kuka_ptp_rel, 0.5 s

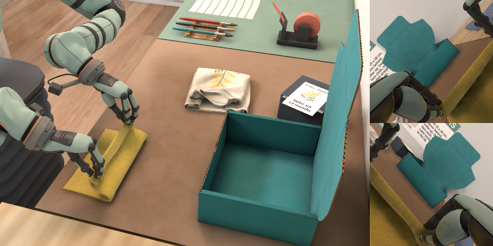R joints 37 45 -64 135 24 -104 108, 405 -98 61, 32 4 -95, 94 12 33, 0, tips 11 29 105, 14 42 105, 6 41 106. L joints 38 37 -64 132 24 -109 109, 404 68 62, 33 -5 -94, -94 12 -33, 0, tips 12 -30 105, 18 -41 105, 4 -41 106. Torso joints 246. Base. Camera 732 -590 642, -22 74 -63, 96 29 0

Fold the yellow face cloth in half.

R: PTP_REL {A1 -4.46, A2 -0.38, A3 -5.31, A4 0.43, A5 -13.33, A6 0.98, A7 2.48}
R: GRIP(0.0)
L: PTP_REL {A1 -3.74, A2 -0.16, A3 -5.77, A4 0.49, A5 -12.15, A6 0.91, A7 2.91}
